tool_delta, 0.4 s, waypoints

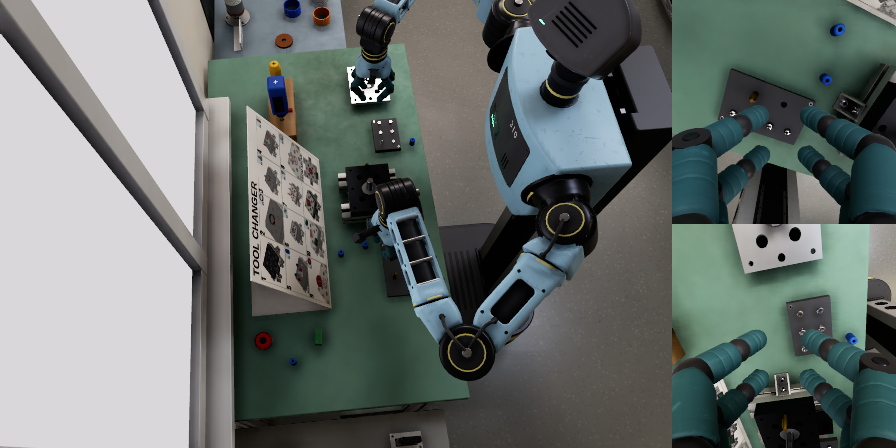R 66 1106 868, 0 100 0, 100 0 -8, 26, tips 19 -21 131, 19 21 131, -19 21 131, -19 -21 131. L 92 1124 459, -1 100 0, -44 0 90, 23, tips 19 20 131, 19 -20 131, -19 -19 131, -19 20 131. Base. Camera 2106, -2 91 41, 100 2 0

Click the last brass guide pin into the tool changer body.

R500500500500501501501t500500500i500501500m500500500r500500500 L511455540500500482501i500501500m500500500r500500500 B500500500
